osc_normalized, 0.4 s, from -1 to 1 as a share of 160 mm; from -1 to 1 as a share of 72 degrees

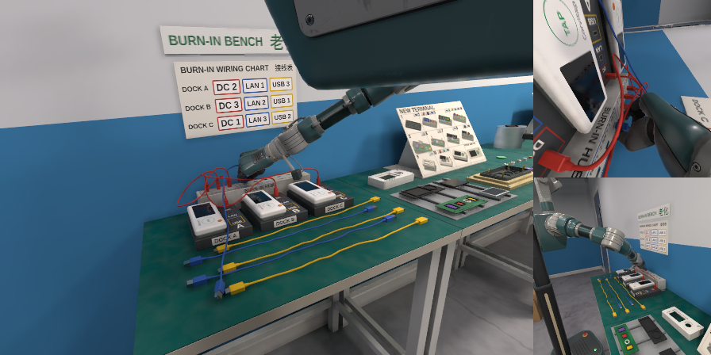R 626 -274 87, 71 -20 -67, 32 95 5, 1, tips 13 38 123, 16 62 125, 7 45 63, -10 43 56, -22 42 51. Base. Camera -6 211 345, 70 -64 -31, -69 -72 -7

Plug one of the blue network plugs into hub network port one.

[-0.001, -0.011, -0.030, 0.005, -0.001, 0.001, 1.00, 0.005, 0.056, -0.035, 0.011, -0.057, -0.036, 0.000, 0.000, 0.000, 0.000, 0.000, 0.000, 0.000, 0.000, 0.000, 0.000, 0.000, 0.000]
